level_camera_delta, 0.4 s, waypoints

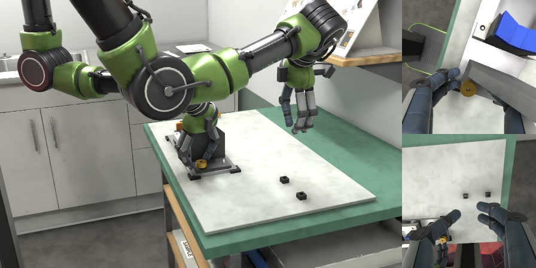R 200 323 852, 0 100 0, 31 0 -95, 27, tips 0 -23 145, 12 21 146, -12 22 146. L -22 439 928, -9 98 15, 85 0 53, 32, tips 0 25 146, 12 -23 146, -12 -25 147. Base. Camera 487, -1 37 93, 100 3 0

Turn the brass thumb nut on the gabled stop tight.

R500500500500500500499t500500500i500500500m500499500 L515501462500500500499i500500500m500502499 B500500500
